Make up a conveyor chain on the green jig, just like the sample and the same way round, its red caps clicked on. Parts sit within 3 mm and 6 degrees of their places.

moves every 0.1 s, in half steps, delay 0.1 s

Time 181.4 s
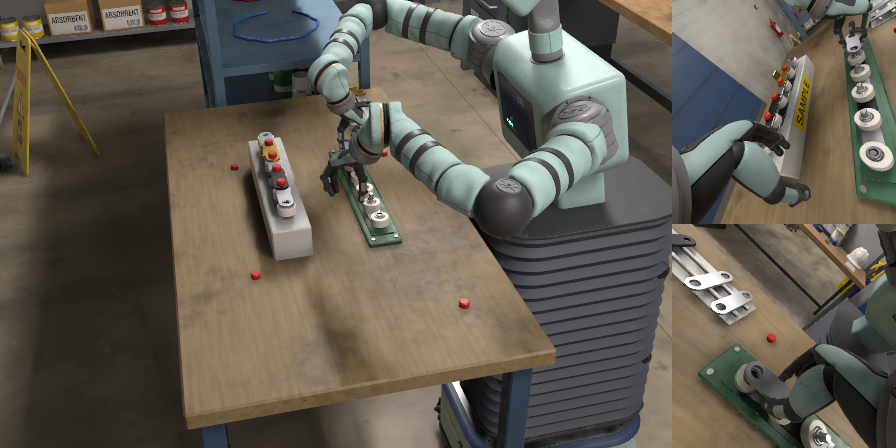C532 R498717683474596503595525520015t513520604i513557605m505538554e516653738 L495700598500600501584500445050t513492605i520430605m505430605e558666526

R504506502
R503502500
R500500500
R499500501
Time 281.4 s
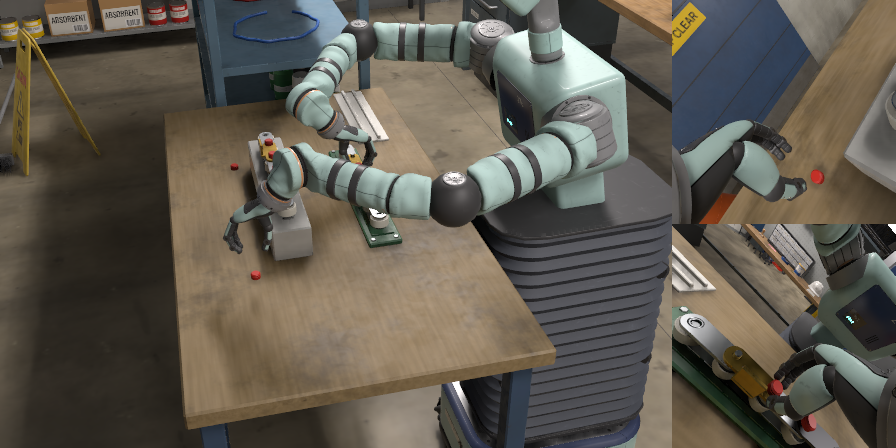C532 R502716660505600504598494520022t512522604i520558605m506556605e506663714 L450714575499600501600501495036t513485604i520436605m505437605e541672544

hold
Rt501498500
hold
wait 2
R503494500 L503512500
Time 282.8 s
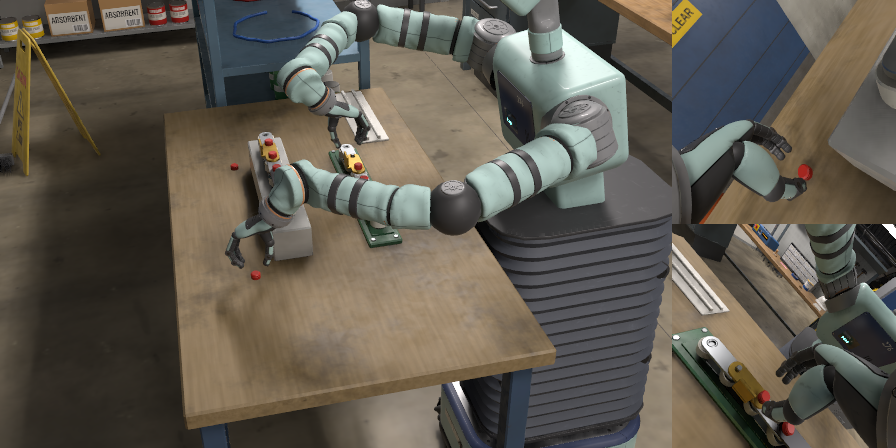C532 R496702662505600504594494535034t513516604i520562605m506562605e507650711 L449723575499600501600501495036t513485604i520436605m505437605e541676545

R451478521500464503500
R453480523500462503500
R451482524500462503500
R450484525500462503500
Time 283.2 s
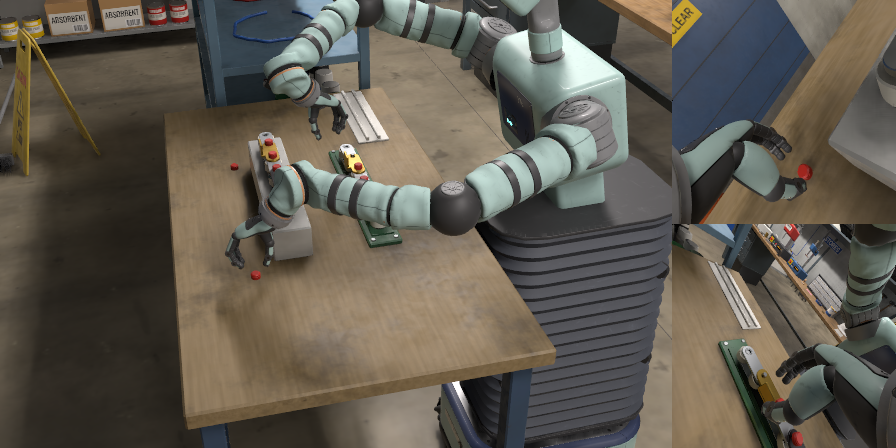C532 R484697667503600504580495559034t513516604i520562605m506562605e509639704 L449723575499600501600501495036t513485604i520436605m505437605e541676545

R450484523500464503500m500501500
R450486523499464501500
R451488524499462501500
R453490525500462503500
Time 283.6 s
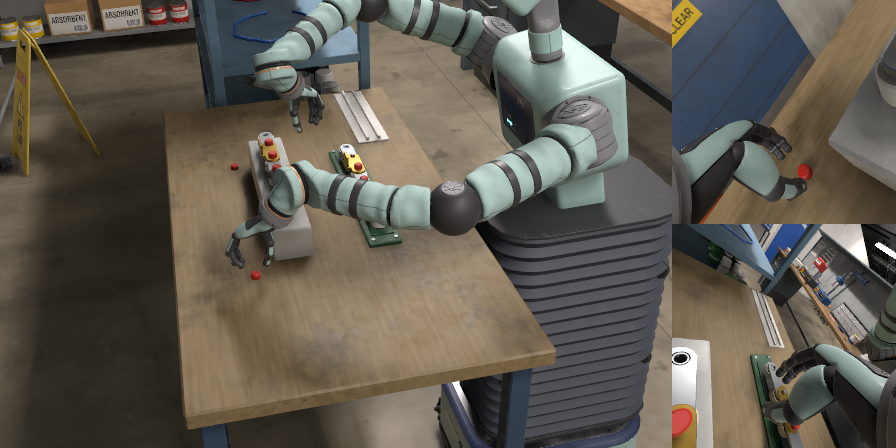C532 R472695671502600503561496579035t513516604i520562605m506563605e511634697 L449723575499600501600501495036t513485604i520436605m505437605e541676545

R453490525500462503500
R453494525500462503500
R453496523499462501500i500501500
R451496521499464501500
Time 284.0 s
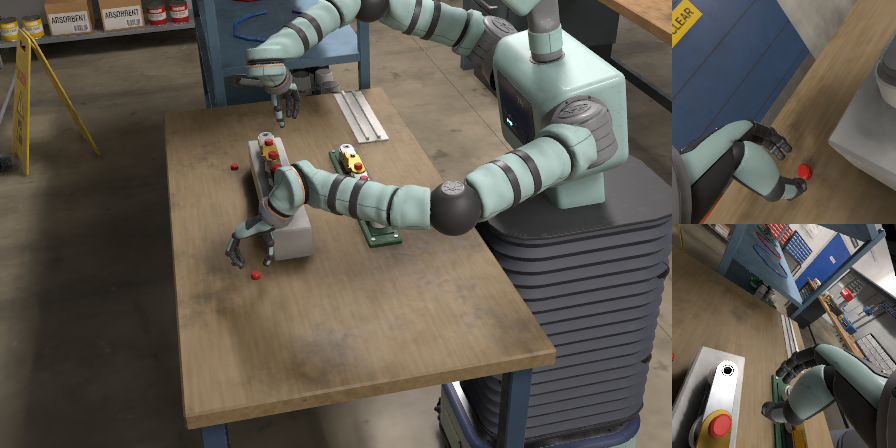C532 R461693676501600503537497593035t513516604i520563605m506563605e512633694 L449723575499600501600501495036t513485604i520436605m505437605e541676545

R450498523499464501500
R451502524499462501500
R454504524499462501500
R454508524499462501500
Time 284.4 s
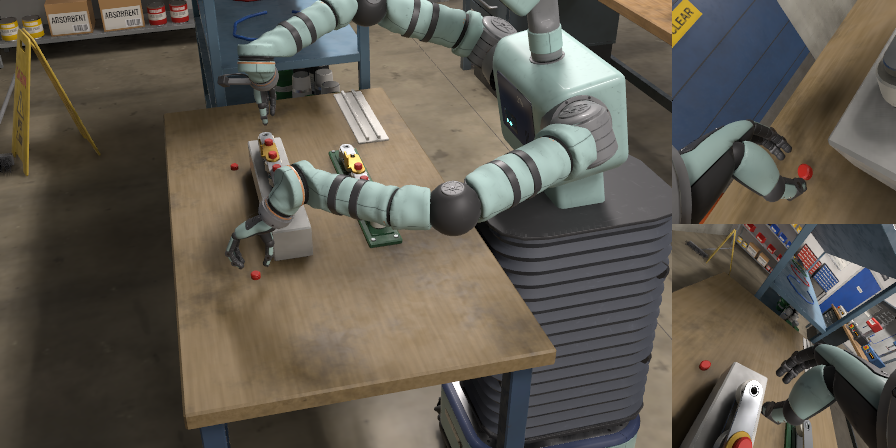C532 R449693680501600501510499599035t513516604i520563605m506563605e511635694 L449723575499600501600501495036t513485604i520436605m505437605e541676545

R451512524499462501500
R451518521499462501500
R451524521499464501500
R451532524499464501500
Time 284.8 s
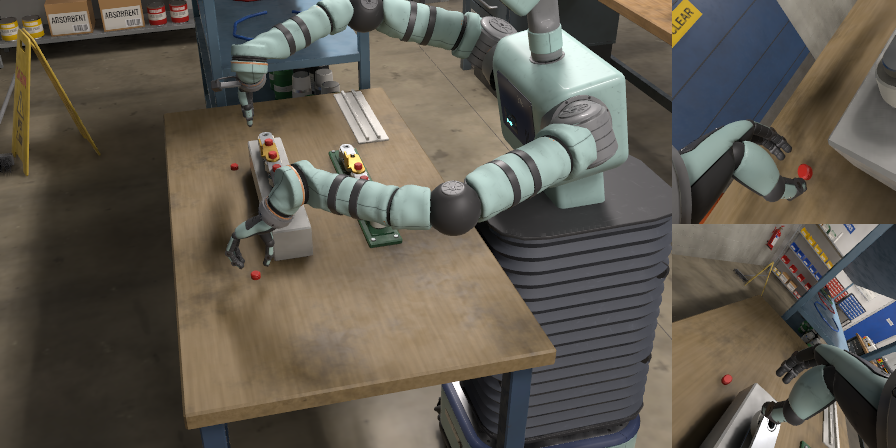C532 R438697685501600501482500598035t513516604i520563605m506563605e509640696 L449723575499600501600501495036t513485604i520436605m505437605e541676545

R454542524499464501500
R461554520499470501500
R473560515499476501500
R486552508500486503500
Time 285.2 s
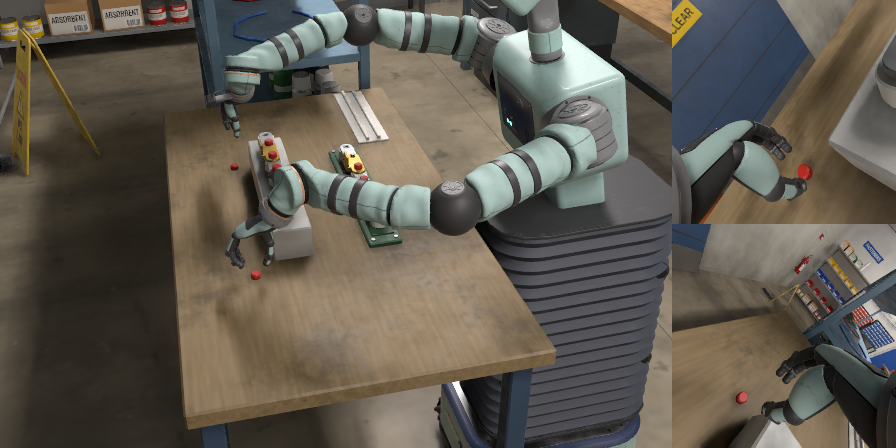C532 R428707689502600500459501591035t513516604i520563605m506563605e507648698 L449723575499600501600501495036t513485604i520436605m505437605e541676545

R498536504500494503500
R504516502
R504504502
hold
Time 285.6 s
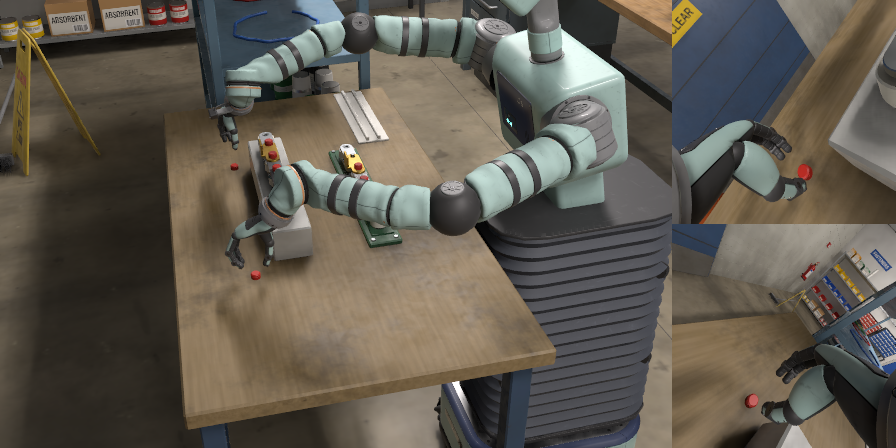C532 R426713689501600500455500589035t513516604i520563605m506563605e506653699 L449723575499600501600501495036t513485604i520436605m505437605e541676545

hold
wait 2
R507496502
hold
hold
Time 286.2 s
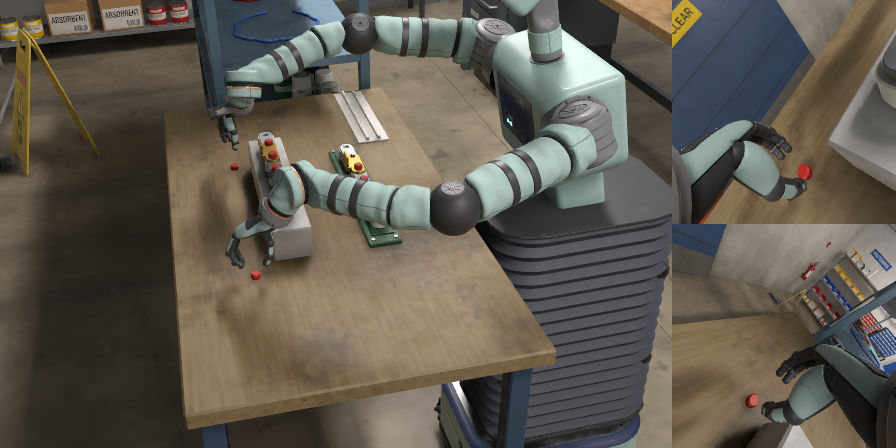C532 R427714689501600500455500589035t513516604i520563605m506563605e506653699 L449723575499600501600501495036t513485604i520436605m505437605e541676545

hold
L503502500t500499500i500501500m500501500
L506510500t500495500i500502500m500502500
L506518500t500498500
L503522500t500497500
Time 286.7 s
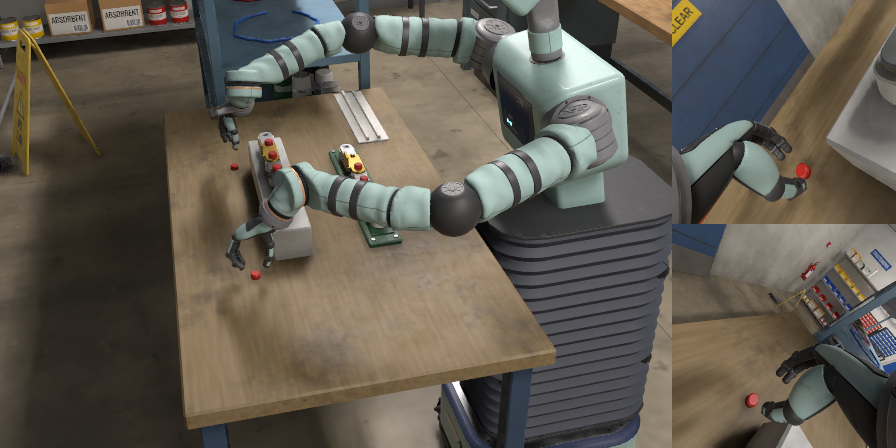C532 R427714689501600500455500589035t513516604i520563605m506563605e506653700 L450725575499600501600501495034t513483604i520437605m505438605e542677545

L503518500t500491498i500505499m500504499
L503512500t500499500i500500501m501500500
L503506500t500494499i500503500m500503500
Lt500504501i500500501m500500501
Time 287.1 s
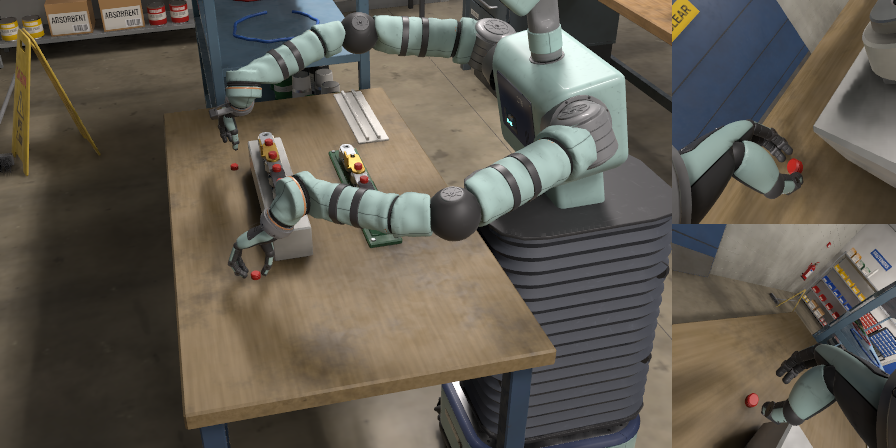C532 R427714689501600500455500589035t513516604i520563605m506563605e506653700 L450729575499600501600501495024t513477603i520440605m505441604e542680545

hold
hold
Lt500499500i500504499m500502500
Lt500496500i500507499m500505500
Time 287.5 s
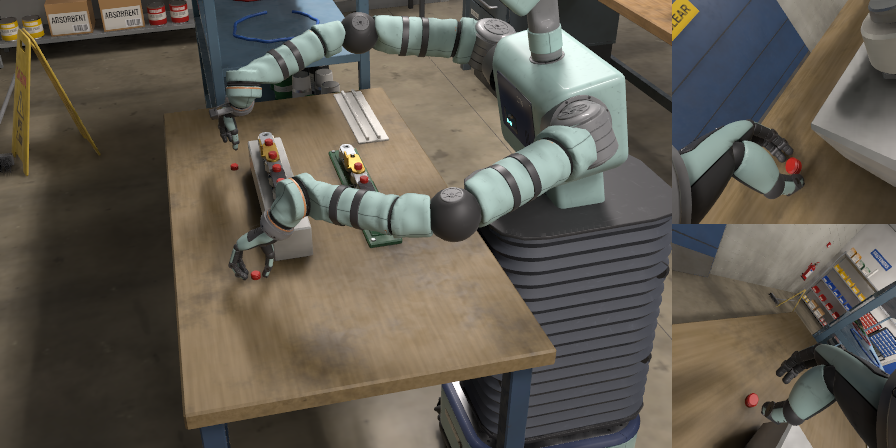C532 R427714689501600500455500589035t513516604i520563605m506563605e506653700 L450730575499600501600501495027t513480604i520440606m505441605e542680545

Li500506500
Lt500496500i500504500m500505500
Lt500496500i500505500m500505500
Li500505500m500505500
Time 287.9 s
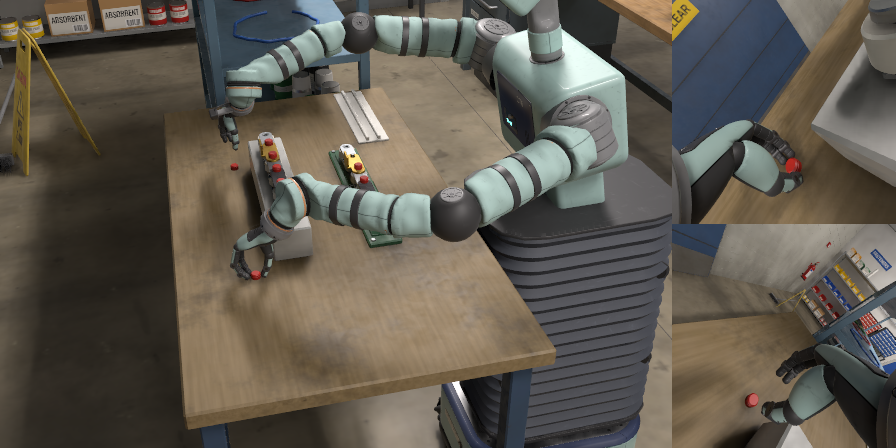C532 R427714689501600500455500589035t513516604i520563605m506563605e506653700 L450730575499600501600501495018t513476604i520447605m505446605e542680545

Lt500501500i500501500m500505500
Li500499500m500505500
Lt500495499i499504499m500501499
Lt501487497i499507498m500503498
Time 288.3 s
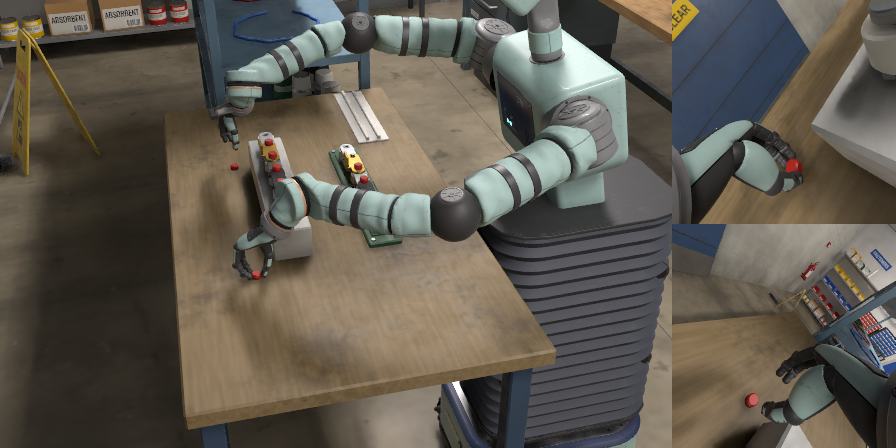C532 R427714689501600500455500589035t513516604i520563605m506563605e506653700 L450730575499600501600501495015t513477605i520449606m505451606e542680545

L504496502501502499500
Lt501486496i499507498m500505498
L503496500500500500500
L503492500t502486495i498508497m500506497
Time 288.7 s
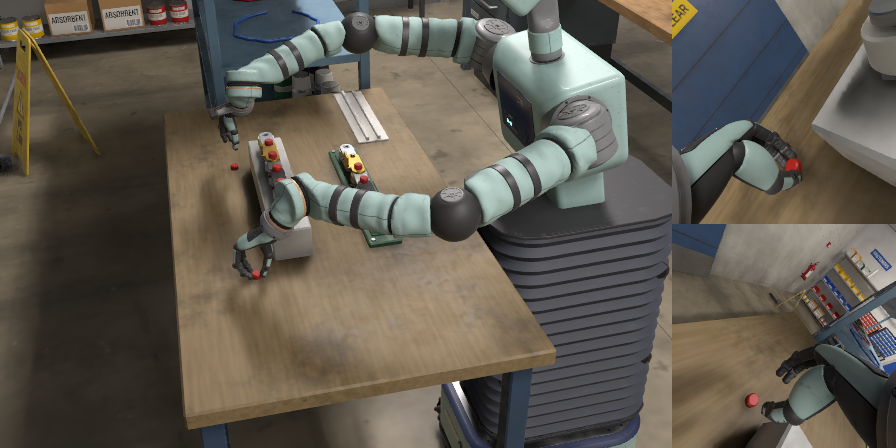C532 R427714689501600500455500589035t513516604i520563605m506563605e506653700 L450730575500600502600500494012t513474604i520450606m505451605e542680545

L504470502
L506446503
L514424509500498500500t502485495m499506497
L523408519500496497500i499509497
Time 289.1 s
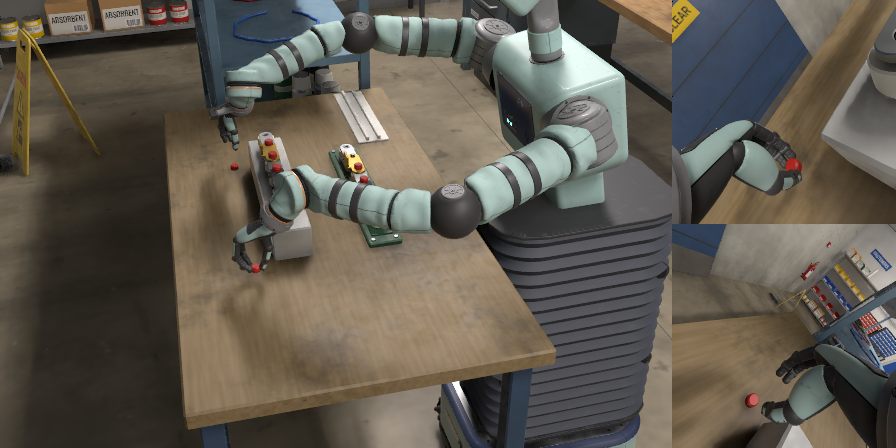C532 R427714689501600500455500589035t513516604i520563605m506563605e506653700 L450724575500600501600500495011t513474604i520450605m506451605e542677545

L539410529499496496500t502484495
L552420544500494494500t502482494i498510496m500507497
L561436553500492492500
L568448557500492492500e499456501
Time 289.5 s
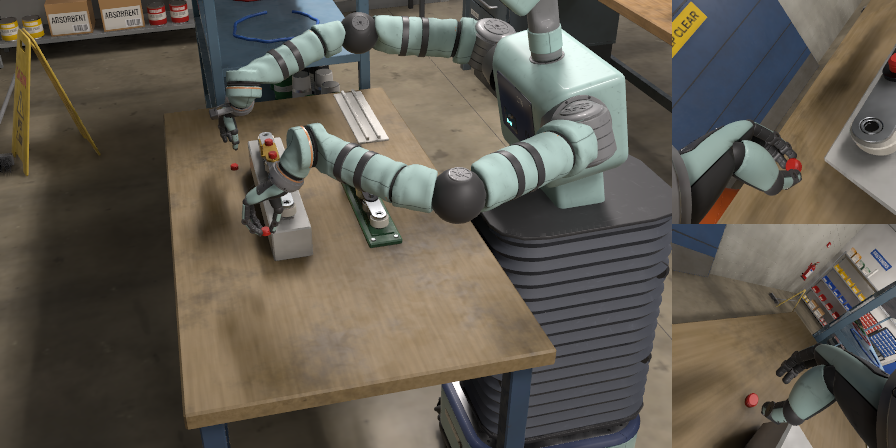C532 R427714689501600500455500589035t513516604i520563605m506563605e506653700 L458706582502600501600498498011t513474604i521450605m505451605e543667542

L572462564500492492500
L576474569499490490500
L580486570500490489500
L583496570502490490500
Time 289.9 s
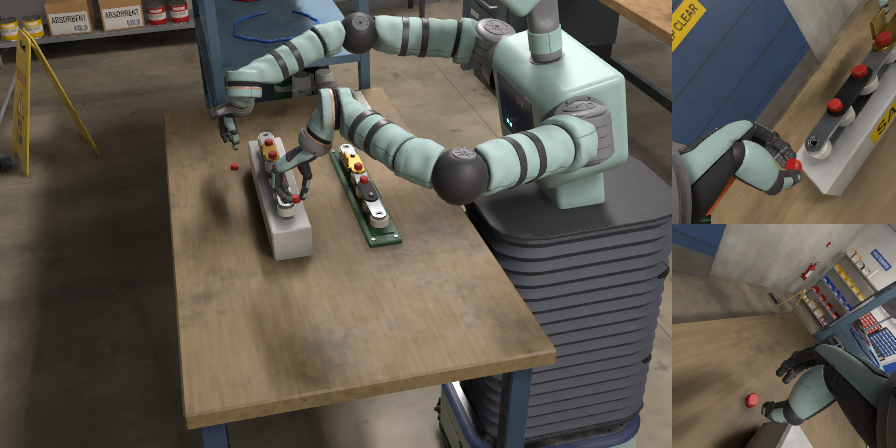C532 R427714689501600500455500589035t513516604i520563605m506563605e506653700 L473698596507600501600493505011t513474604i520450605m506451605e543658542

L581506569502490490500
L577512567502490490500
L569518564500492492500
L561522558500492492500
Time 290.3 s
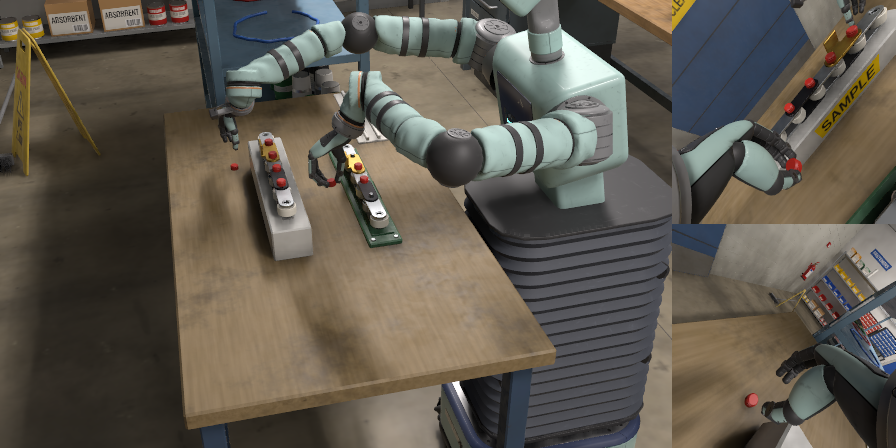C532 R427714689501600500455500589035t513516604i520563605m506563605e506653700 L490699611513599503598487512011t513474604i520450605m506451605e541653546

L555522550502492493500
L548522542502494493500
L541524535500496494500
L535522528502496496500
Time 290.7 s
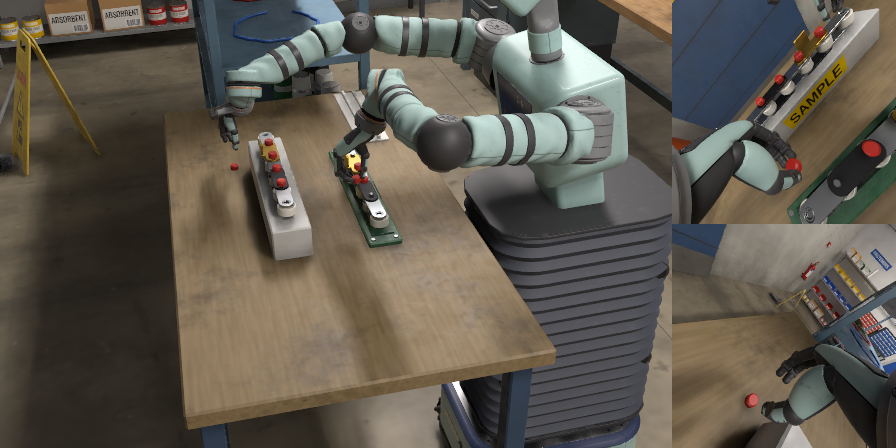C532 R427714690501600500455500589035t513516604i520563605m506563605e506653700 L501705623517598505597482518011t513474604i520450605m506451605e537650554

L526522519
L518520513500498497500
L510516507
L506510503
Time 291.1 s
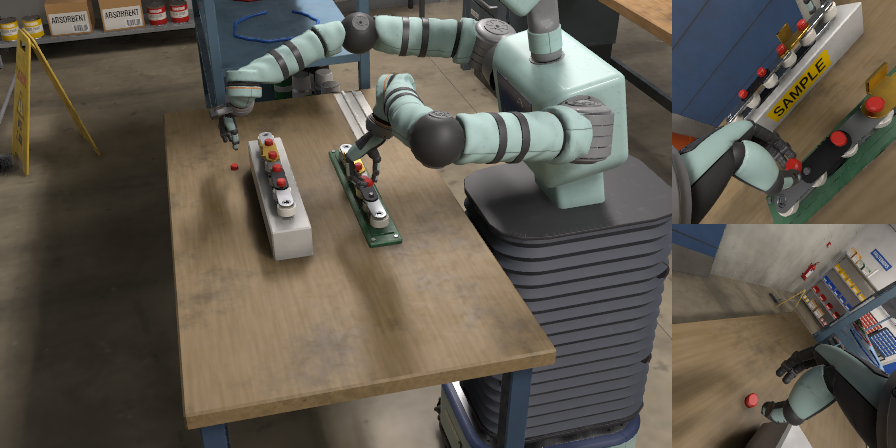C532 R427714690501600500455500589035t513516604i520563605m506563605e506653700 L507710628520598505596480520011t513474604i520450605m506451605e535651558

hold
hold
hold
L503508497503500500500
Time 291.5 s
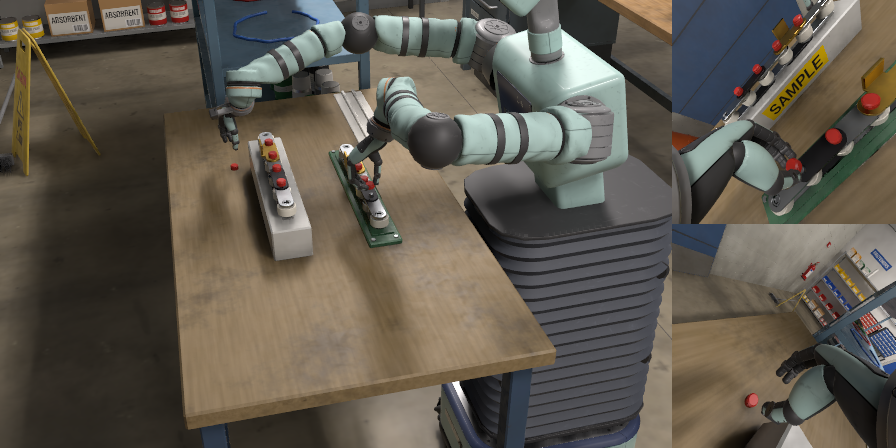C532 R427714690501600500455500589035t513516604i520563605m506563605e506653700 L507712628520598505596479520011t513474604i520450605m506451605e535652559

L503516494506498500500
L502512496
L503506497501500501500t503482494m499507497
hold
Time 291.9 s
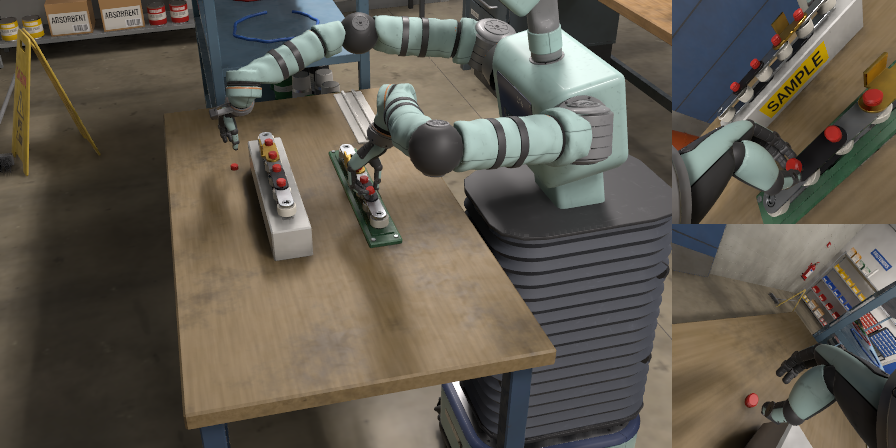C532 R427714690501600500455500589035t513516604i520563605m506563605e506653700 L507715628520598508596479520011t513474604i520450605m506451605e535654557

L503500500
L504498502
L507498502
L508498500498500510500e499508501
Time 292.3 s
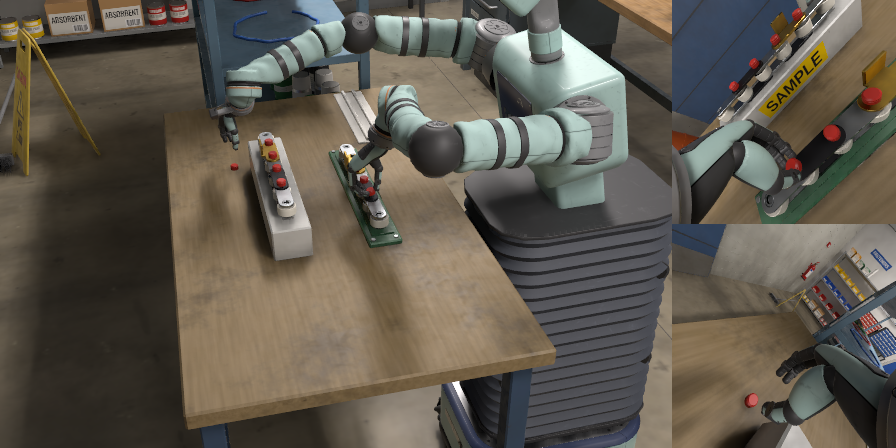C532 R427714690501600500455500589035t513516604i520563605m506563605e506653700 L508715628519598508596479520011t513474604i520450605m505451605e535655557

L510498502497500523500
L510498502495500527500
L507500502495500527500
L504502502
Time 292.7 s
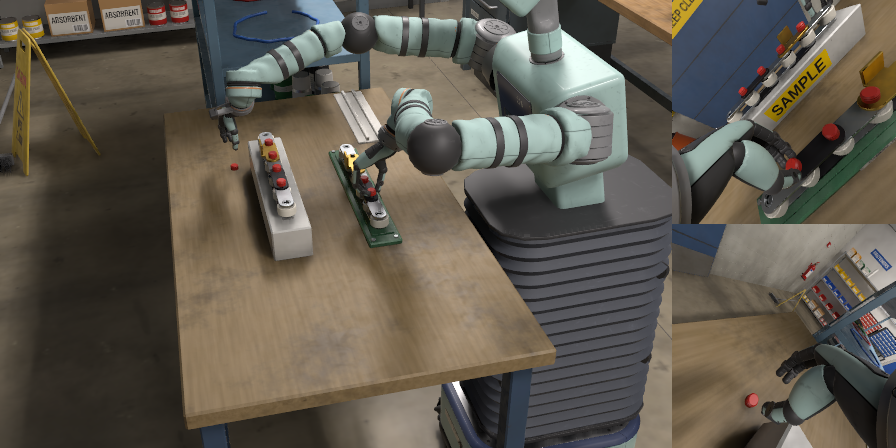C532 R427714690501600500455500589035t513516604i520563605m506563605e506653700 L508716628504600505598495521011t513474604i520450605m505451605e534654558

L503502500498500504500
hold
hold
hold
Lt502487496i498509497m500505498
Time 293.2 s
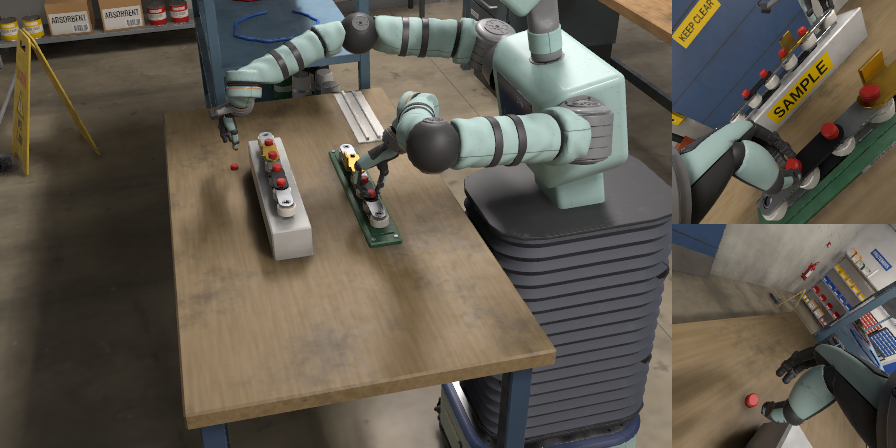C532 R427714690501600500455500589035t513516604i520563605m506563605e506653700 L508716628500600504598500520011t513474604i520450605m505451605e534654559

Lt501495499i499503499m500502499
Lt500501500i500499500m500499500
Lt500501500i500499500
Lt500501500i500498500m500498500
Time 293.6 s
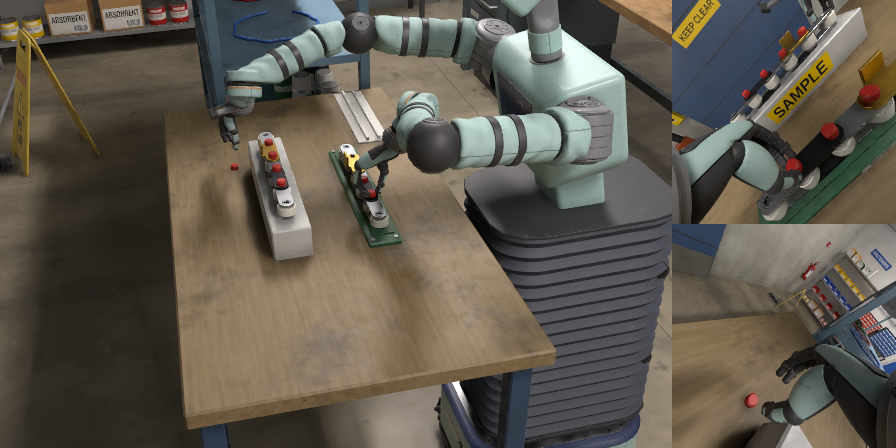C532 R427714690501600500455500589035t513516604i520563605m506563605e506653700 L508716628500600504598500520014t513475604i520448606m505450605e534654559

Lt500502500i500498500m500497500
Lt500505500i500493500m500492500
Lt500509500i500490500m500489500
Lt500506500
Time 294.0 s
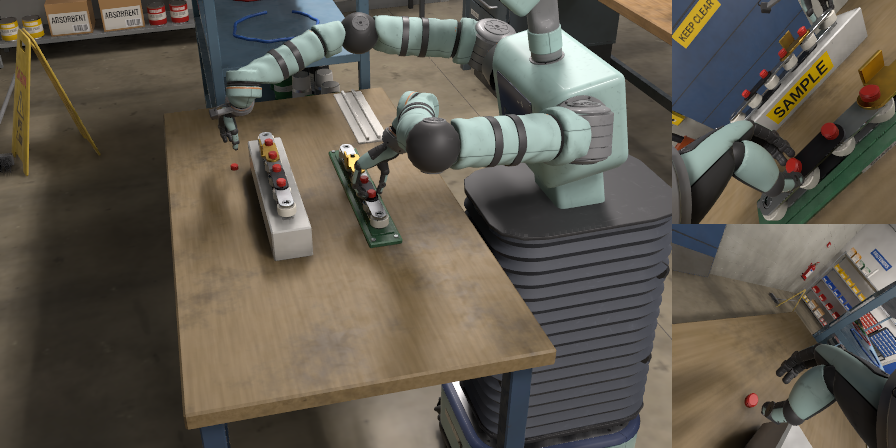C532 R427714690501600500455500589035t513516604i520563605m506563605e506653700 L508716628500600504598500521022t513479604i520444606m505445605e534654559

hold
hold
hold
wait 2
R504512502 L501494499
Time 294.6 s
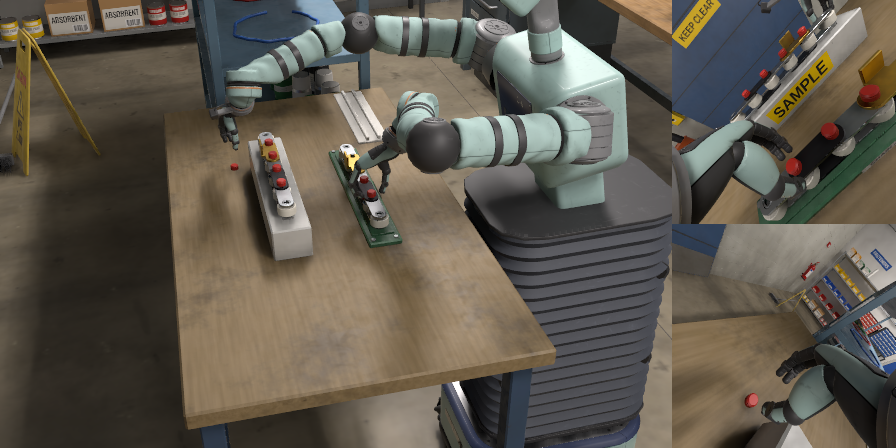C532 R427714690501600500455500589035t513516604i520563605m506563605e506653700 L508716628500600504598500520034t513484604i520437606m505438605e534654559

R504528502 L501488499
R503532500 L500470497
R503528500 L498452489500504500500i500501500
R506518500 L486442459500514500500
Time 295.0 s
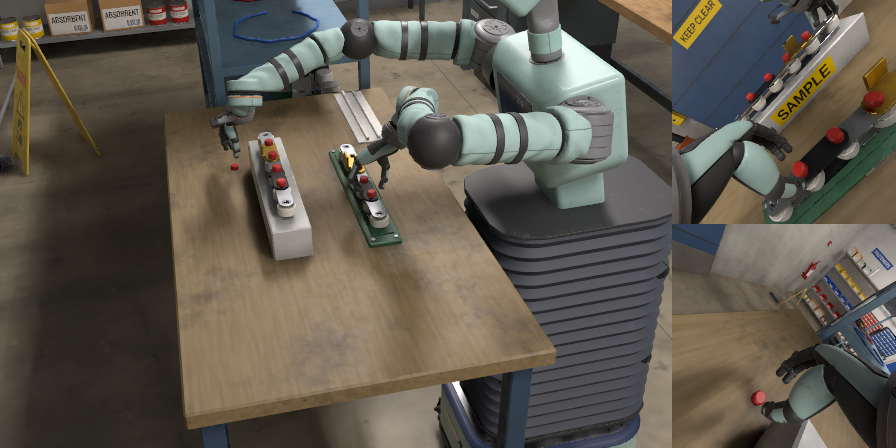C532 R426720690501600500455500589035t513516604i520563605m506563605e505656699 L508712627500600504598500520034t513484604i520437606m505438605e535652559

R504510499 L474442428499522501500t500499500
L467448413499528501500i500501500m500501500
L464456410497530500500i500501500
R506496500 L467470416497528500500t500496500i499503500m500502500
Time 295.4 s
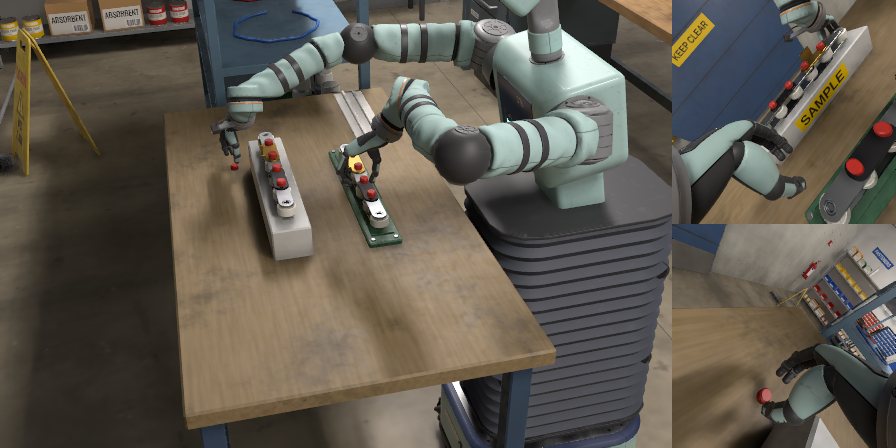C532 R426723690501600500455500589035t513516604i520563605m506563605e505659699 L502701612500600503600500502032t513483604i520438606m505438605e544651543

L472484427499526501500t500499500i500501500m500501500
L483500450499518501500
L492510474499510501500
L497508491499504501500
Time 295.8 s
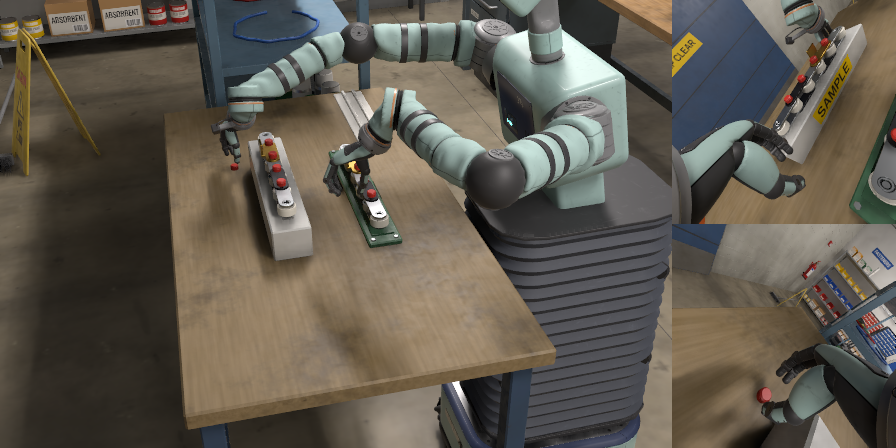C532 R427723690501600500455500589035t513516604i520563605m506563605e505659699 L496699598500600502599500486030t513482604i520440606m505439605e555655529

hold
hold
hold
hold
R504502502t500503500i500498500m500497500
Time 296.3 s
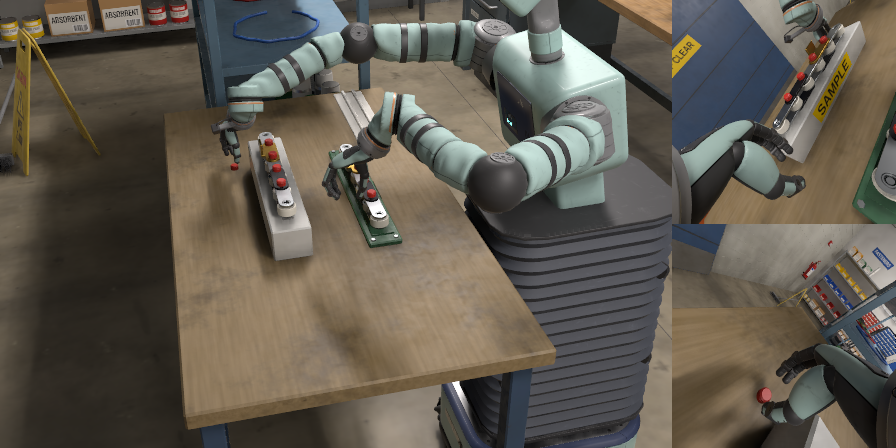C532 R427723690501600500455500589035t513516604i520563605m506563605e505659699 L496700597499600501599501485030t513482604i520440606m505439605e556656529

R504510502i500499500m500499500
R504518502t500508499i499496500m499496499
R504522502t499500500i500500501m500499500
R504520502t500506499i500497500m500496499
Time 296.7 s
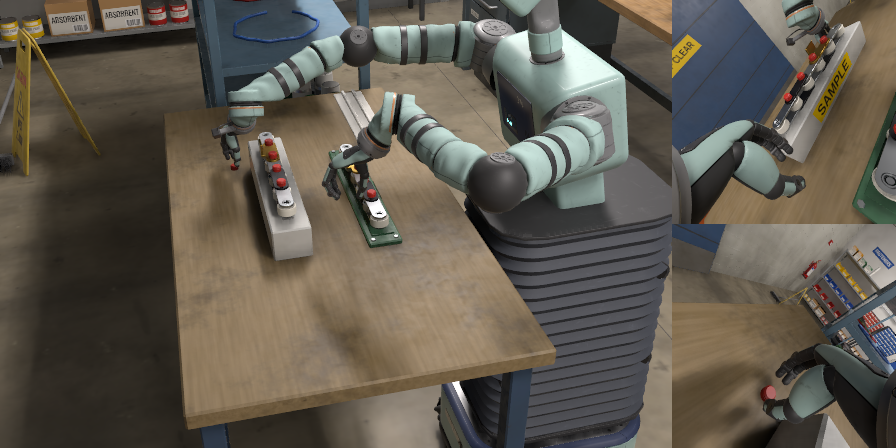C532 R427726690501600500455500589028t513520604i520561605m505561605e505660699 L496700597500600501599501485030t513482604i520440606m505439605e556656529

R506512500t500498500i500499500m500500501
R506504500
Rt500497501
hold
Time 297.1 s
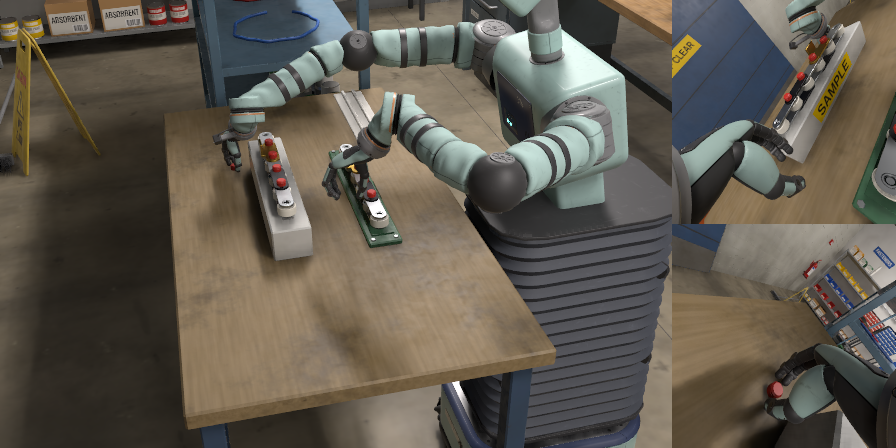C532 R427729690501600500455500589029t513519604i520560605m505560606e505663698 L496700597499600501599501485030t513482604i520440606m505439605e556656529

hold
Rt500503500i500497500m500496500
Rt500506500i500495500m500494500
Rm500494500
Rt500505500i500495500m500494500
Rt500504500i500495500m500494500
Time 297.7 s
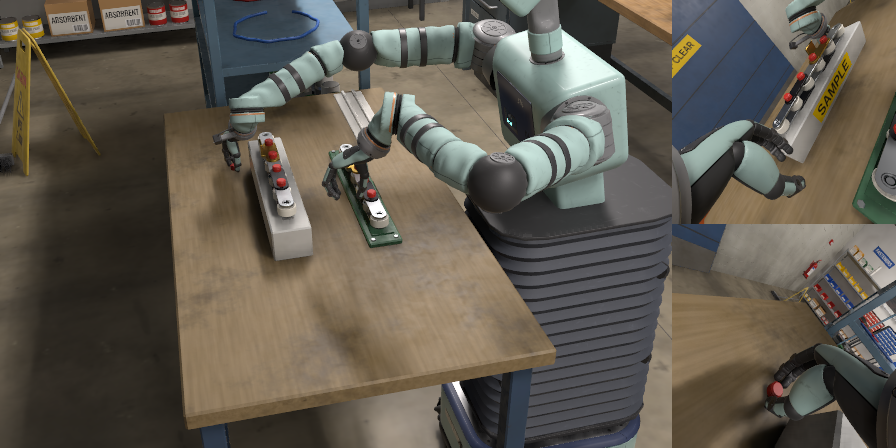C532 R427729690501600500455500589020t513523605i520556605m505555606e505663698 L496700597500600501599501485030t513482604i520440606m505439605e556656529

Rt500505500i500495500m500494499
Rt500500499m500494499
Rt501507498i500497499m500497498
Rt501515495i499495498m500495497
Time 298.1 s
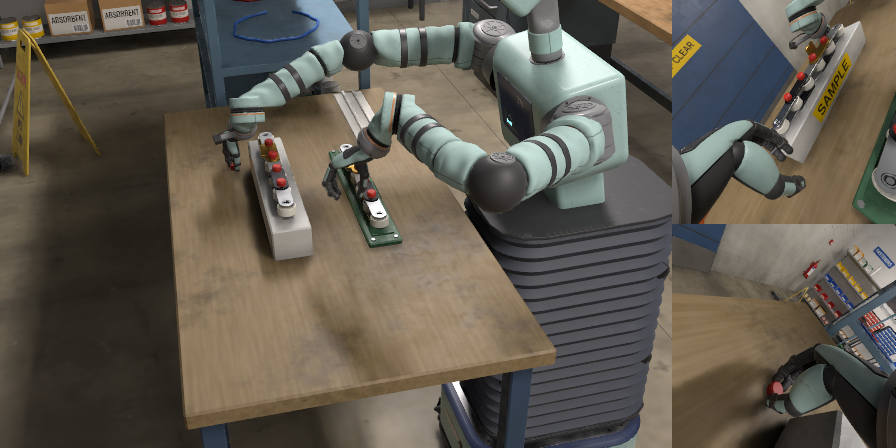C532 R427729690501600500455500589014t513525605i520552606m505550606e505663698 L496700597499600501599501485030t513482604i520440606m505439605e556656529

Rt501516495i499495498
Rt501514496
R504492502i499493498m499494498
R504468502
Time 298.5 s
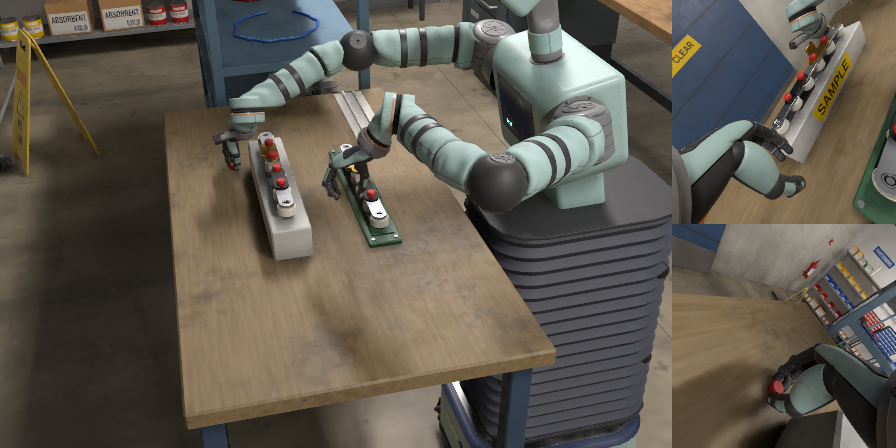C532 R427729690501600500455500589011t513528604i520552605m506550605e505663698 L496700597500600501599501485030t513482604i520440606m505439605e556656529

R507442502
R513420502
R520404501499502499500
R530400497497504497500t502514495i498491497m500494497
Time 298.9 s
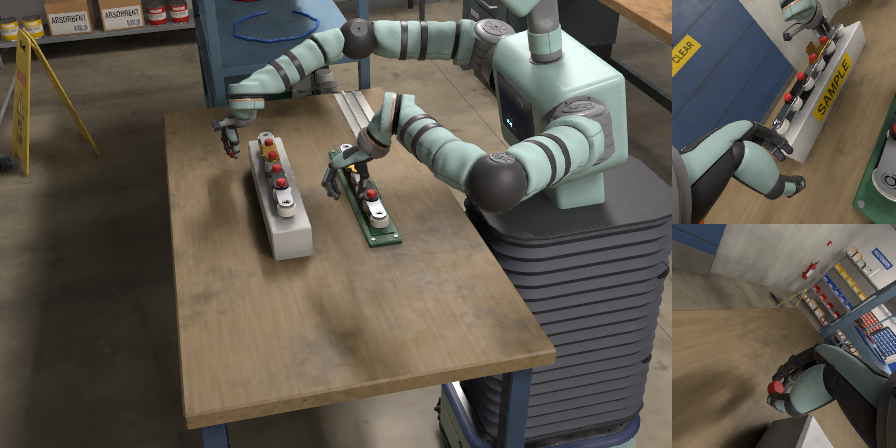C532 R427718690500600500455500589011t513528604i520552605m505549605e505655701 L496700597500600501599501485030t513482604i520440606m505439605e556656529

R543402493497506497500t502516495m500493497e516436520
R563414488494506497500t502517493i498490496m500492496e520434533
R578428484493508496500e526440539
R591450483493510496500e527448538
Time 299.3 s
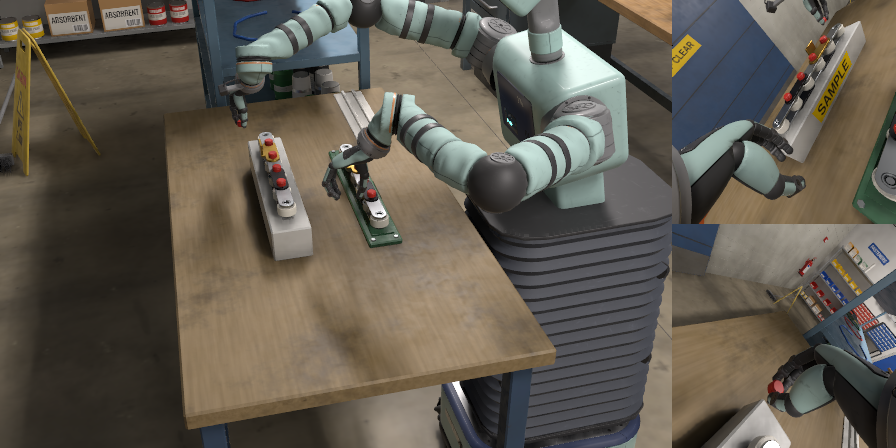C532 R436698688501600497458503591010t513528604i520552605m505549605e510638708 L496700597500600501599501485030t513482604i520440606m505439605e556656529

R598474482493510496500t502517494
R602490480492512494500
R605502480492512494500
R604514482492512494500
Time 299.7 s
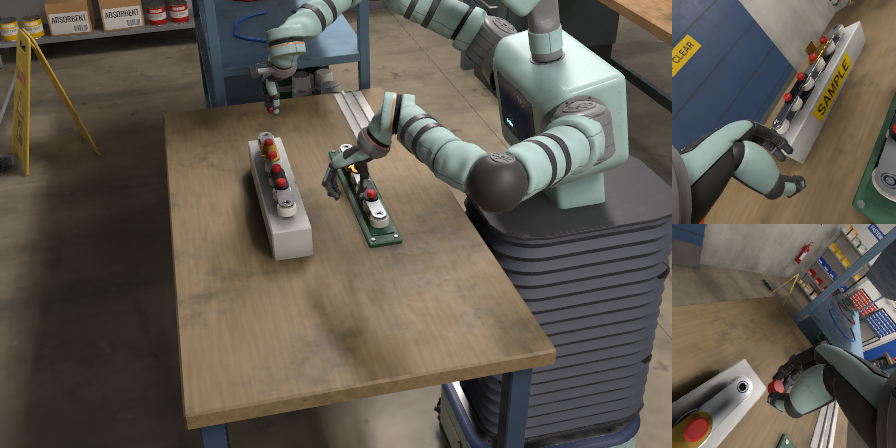C532 R457692684503600491465509593010t513528604i520552605m505549605e516628718 L496700597500600501599501485030t513482604i520440606m505439605e556656529

R600524483492512494500
R591530483492510494500
R581534484493508496500
R571536485494508497500
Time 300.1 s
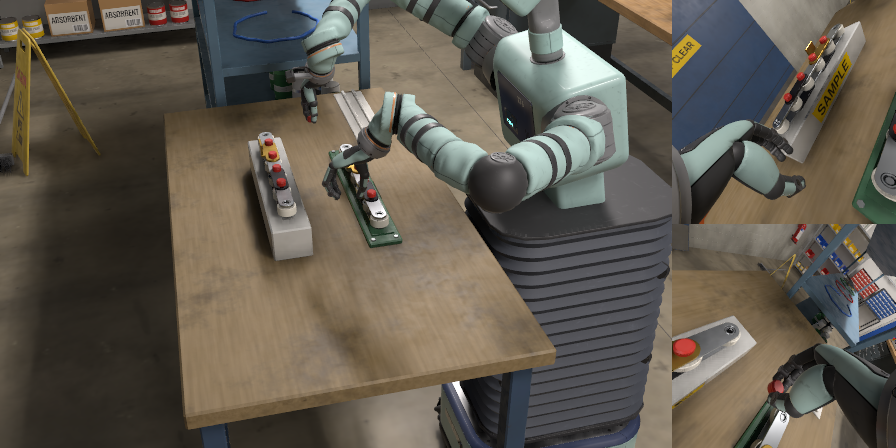C532 R478697680504599485473515595010t513528604i520552605m505549605e519627726 L496700597500600501599501485030t513482604i520440606m505439605e556656529

R563536488496508496500
R553532489496506496500
R544530491494504497500
R536526494496504498500
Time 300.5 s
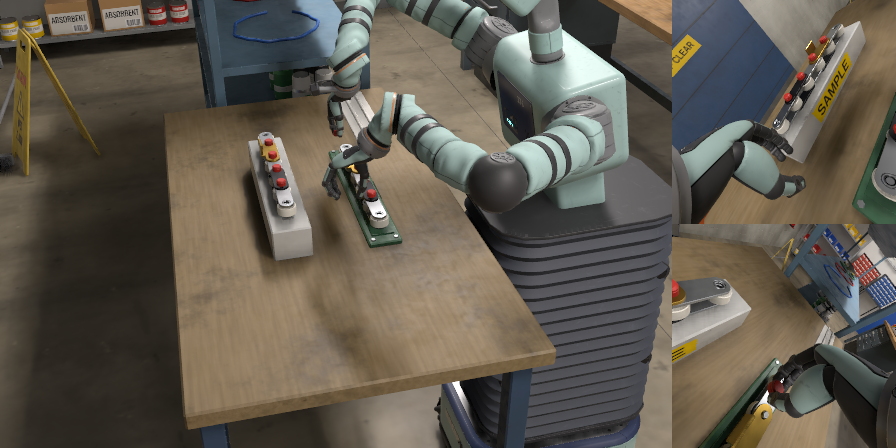C532 R492705678505598482478519596010t513528604i520552605m505549605e518631728 L496700597500600501599501485030t513482604i520440606m505439605e556656529

R527522499
R517516500499502499500
R510510499
R504504499
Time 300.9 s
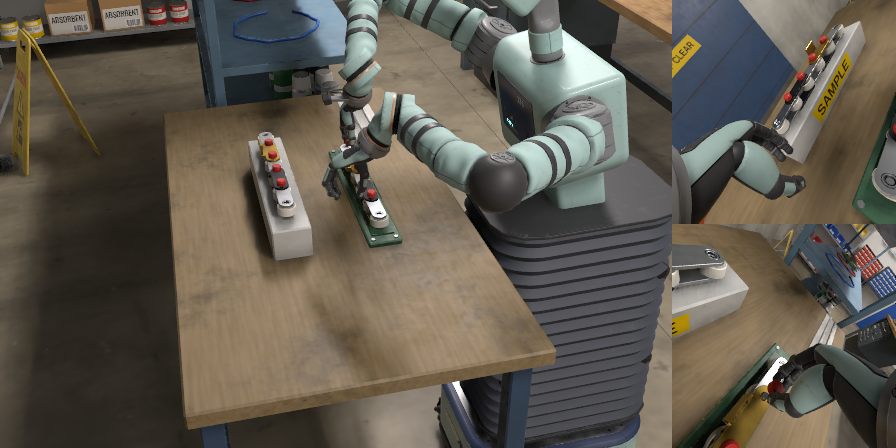C532 R498710677505598480480521596010t513528604i520552605m505549605e517634729 L496700597500600501599501485030t513482604i520440606m505439605e556656529

hold
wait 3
Ri498489496m500494497
R500498500
hold
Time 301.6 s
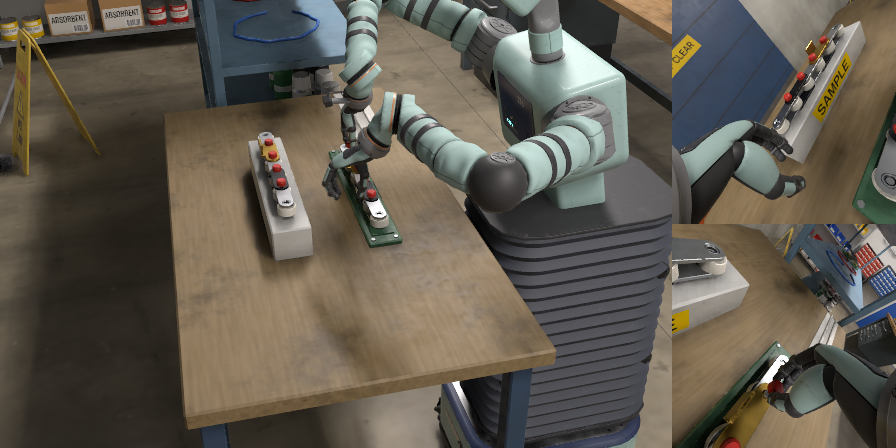C532 R498711677505598479480521596010t513528604i520552605m505549605e517634728 L496700597500600501599501485030t513482604i520440606m505439605e556656529

hold
hold
R504502499503500503500
R507508499508500506500
R507510499510500507500
